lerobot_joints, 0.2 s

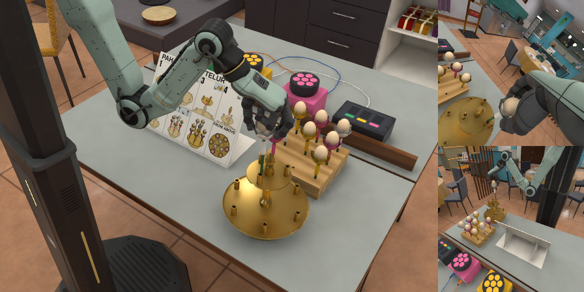R joints 70 16 128 5 -107 -4, 286 -460 399, 1 -1 -100, 46 -89 1, 49, tips 19 21 149, 30 89 150, 8 88 150, -13 51 67. Torso joints 837. Base. Camera -371 -978 1060, 52 54 -66, 72 -69 0
{"j1.pos": 70.0, "j2.pos": 16.2, "j3.pos": 128.0, "j4.pos": 4.7, "j5.pos": -106.7, "j6.pos": -4.4, "grip.pos": 42, "thumb_x.pos": 19.3, "thumb_y.pos": 20.8, "thumb_z.pos": 148.8, "index_x.pos": 30.5, "index_y.pos": 88.7, "index_z.pos": 150.2, "middle_x.pos": 8.2, "middle_y.pos": 88.2, "middle_z.pos": 150.1, "ring_x.pos": -13.4, "ring_y.pos": 51.3, "ring_z.pos": 67.4, "t1.pos": 837.1, "forward.pos": 0.0, "left.pos": 0.0, "turn_left.pos": 0.0}

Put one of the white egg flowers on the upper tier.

{"j1.pos": 69.9, "j2.pos": 15.9, "j3.pos": 128.3, "j4.pos": 4.7, "j5.pos": -106.8, "j6.pos": -4.4, "grip.pos": 30, "thumb_x.pos": 20.6, "thumb_y.pos": 35.8, "thumb_z.pos": 146.6, "index_x.pos": 29.5, "index_y.pos": 80.6, "index_z.pos": 148.9, "middle_x.pos": 8.1, "middle_y.pos": 80.0, "middle_z.pos": 148.0, "ring_x.pos": -13.3, "ring_y.pos": 51.3, "ring_z.pos": 67.3, "t1.pos": 837.2, "forward.pos": 0.0, "left.pos": 0.0, "turn_left.pos": 0.0}
